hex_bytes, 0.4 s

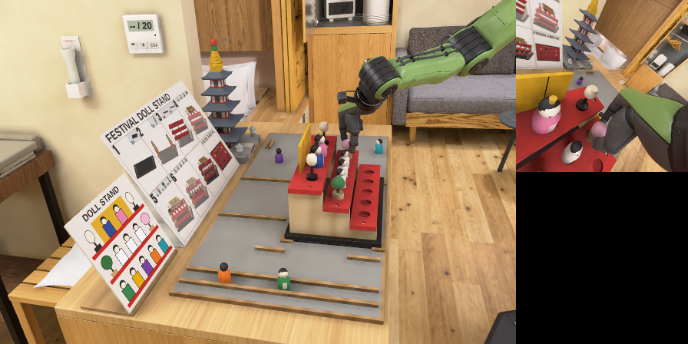R 191 455 1039, -3 100 2, -22 -3 98, 14, tips 15 25 125, 15 65 126, 6 43 68, -10 41 61. Base. Camera 592, -3 45 89, 100 7 0

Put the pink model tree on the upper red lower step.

80E7FD804800800800BC77FE7B180180087C80180180081A8007F981B800800800
